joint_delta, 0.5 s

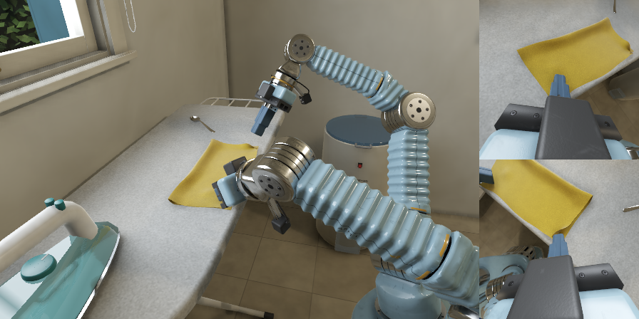R joints -12 -29 -33 78 -15 87 -38, 260 -542 928, 58 4 -82, 6 -100 0, 0. L joints -44 56 31 37 -15 60 -23, 447 -373 899, 10 -78 -61, -99 -14 1, 0. Torso joints 238. Camera 663 128 1279, -40 -78 -49, -88 48 -4

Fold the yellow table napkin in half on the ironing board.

R500500500500500500500501 L497490500477502532499500
